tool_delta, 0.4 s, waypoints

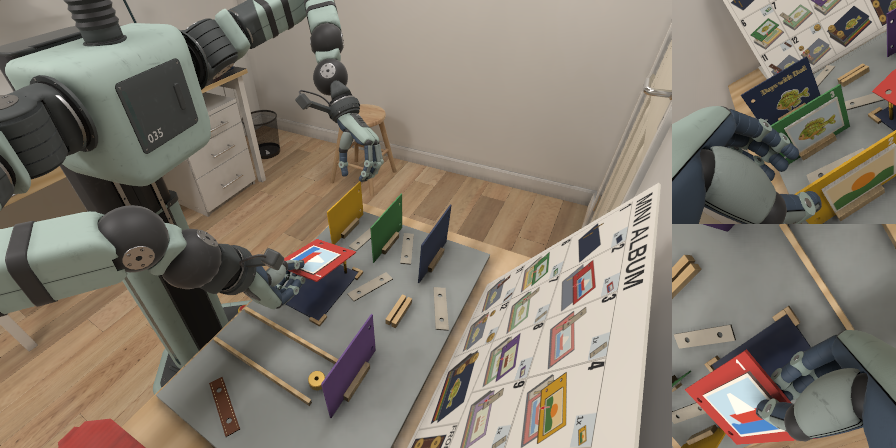R -95 439 426, 54 26 80, -4 96 -29, 1, tips 13 32 104, 18 45 105, 4 45 105, -11 44 102. L 5 408 656, -21 91 -37, -83 3 56, 30, tips 12 -18 104, 18 -61 106, 4 -61 106, -11 -61 102. Base. Camera 534, -5 63 77, 100 8 0

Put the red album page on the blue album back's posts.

R500500500500500500499t499510496i499494497m499497498r500499499 L501500503500500500500t500500500i500500500m500501500r500500500 B500500500
